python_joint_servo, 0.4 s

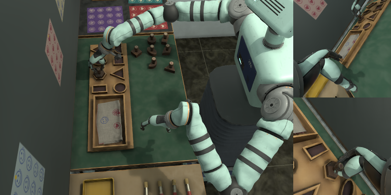R joints 75 39 -58 55 80 -61 37, 708 -193 63, -4 3 -100, 98 20 -3, 15, tips 13 24 104, 19 51 106, 3 50 105. L joints 45 52 -28 129 79 -110 81, 472 174 138, 0 0 -100, -97 26 0, 81, tips 13 10 103, 18 -89 104, 3 -90 106. Torso joints 206. Base. Camera 581 623 1095, -7 -53 -85, -100 9 3
right.servo_j([1.309, 0.686, -1.004, 0.959, 1.396, -1.061, 0.649])
right.gripper.move(0.015)
right.move_thumb(0.013, 0.024, 0.104)
right.move_index(0.019, 0.051, 0.106)
right.move_middle(0.003, 0.050, 0.105)
left.servo_j([0.782, 0.916, -0.485, 2.253, 1.384, -1.916, 1.415])
left.gripper.move(0.081)
left.move_thumb(0.013, 0.010, 0.103)
left.move_index(0.018, -0.089, 0.104)
left.move_middle(0.003, -0.090, 0.106)
torso.move(0.206)
base.move(0.000, 0.000, 0.000)

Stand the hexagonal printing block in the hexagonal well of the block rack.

right.servo_j([1.312, 0.687, -1.003, 0.958, 1.400, -1.067, 0.649])
right.gripper.move(0.000)
right.move_thumb(0.015, 0.043, 0.098)
right.move_index(0.017, 0.037, 0.100)
right.move_middle(0.003, 0.046, 0.104)
left.servo_j([0.783, 0.916, -0.484, 2.254, 1.385, -1.916, 1.416])
left.move_thumb(0.013, 0.011, 0.104)
